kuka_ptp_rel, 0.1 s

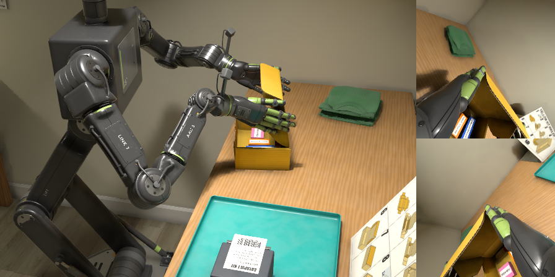R joints 36 24 -55 122 1 -61 147, 497 46 1041, 42 90 -11, 83 -43 -36, 30, tips 57 103 75, 27 143 97, 4 153 101, -17 147 96, -41 122 86. L joints 15 51 -28 133 15 -47 145, 490 145 1043, 54 -84 -11, -76 -54 37, 29, tips 56 -104 74, 27 -143 97, 4 -154 101, -18 -148 91, -40 -123 85. Torso joints 443. Base. Camera 529 -1366 1732, -13 85 -50, 99 14 -2

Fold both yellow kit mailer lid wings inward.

R: GRIP(29.2)
R: SET_ring({ring_x -0.1, ring_y -2.5, ring_z 1.6})
R: SET_little({little_x 1.3, little_y 0.7, little_z -0.8})
L: GRIP(29.4)
L: SET_ring({ring_x 0.0, ring_y 0.0, ring_z 1.0})
